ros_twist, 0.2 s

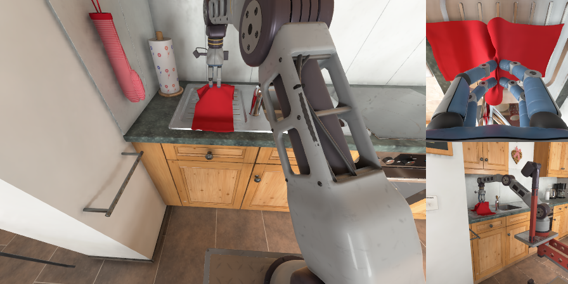R 1004 223 986, 5 0 -100, 100 0 5, 3, tips 18 -7 146, 18 12 147, -18 11 147, -18 -8 146. Base. Camera 327 195 1260, 72 4 -69, 6 -100 0

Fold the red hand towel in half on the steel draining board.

twist: {linear: {x: -0.104, y: -0.007, z: 0.187}, angular: {x: 0.00, y: -0.03, z: 0.00}}
gripper: {position: 0.000}
thumb: {thumb_x: 0.000, thumb_y: 0.000, thumb_z: 0.000}
index: {index_x: 0.000, index_y: 0.000, index_z: 0.000}
middle: {middle_x: 0.000, middle_y: 0.000, middle_z: 0.000}
ring: {ring_x: 0.000, ring_y: 0.000, ring_z: 0.000}
cmd_vel: {linear: {x: 0.000, y: 0.000}, angular: {z: 0.00}}
